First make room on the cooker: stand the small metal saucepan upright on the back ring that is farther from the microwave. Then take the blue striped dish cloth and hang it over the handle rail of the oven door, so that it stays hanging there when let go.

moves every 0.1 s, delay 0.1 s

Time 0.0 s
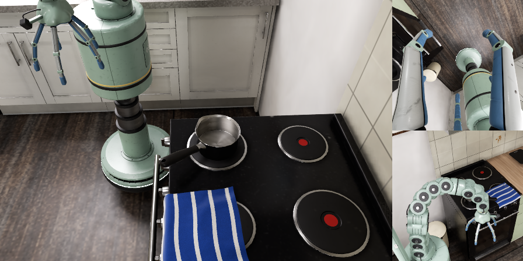C547 R402637451500600500495500600182t500400692i595469692m559581692r441581692l405469692e423535493

hold
R507501498499496500500t500505500i496501500m497496500r503496500l504501500
R519504494498489499500
R533506489498481497500t500504500i496501500l504501500
R543508486497475497500t500500501i498501501m499499501r501499501l502501501
R548509484496471496500t500510503i484505504m490487504r510487504l516505504
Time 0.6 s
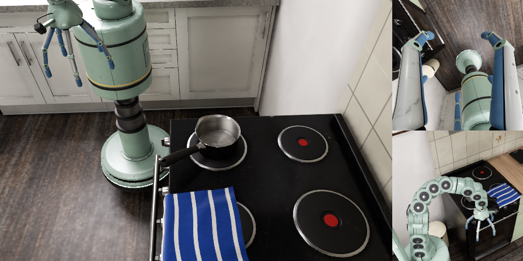C547 R412639448502600498475503597177t500405692i590471692m556577692r444577692l410471692e426536493

R551510483496470496500t500501500i498501500m499499500r501499500l502501500
R551510482495470496500t500506501i491503502m495493502r505493502l509503502
R552510482493470496500t500516502i477507502m486481502r514481502l523507502
R552509483492470496500t500501500i498501500m499498500r501498500l502501500
R552510482492470497500t500492497i513496496m507510496r493510496l487496496
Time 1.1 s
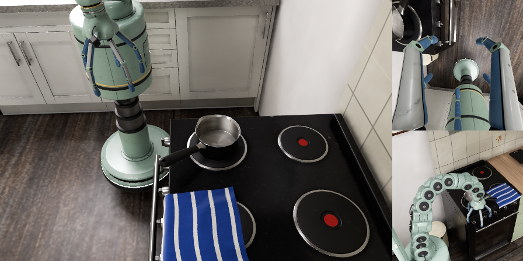C547 R439644439510599493429512569139t500420695i569477696m543559696r457559696l431478696e434538489

R552510481492470497500
R553509482492470497500
R551509482491470498500
R551510481490470498500m501501500r499501500
R552509481489470497500
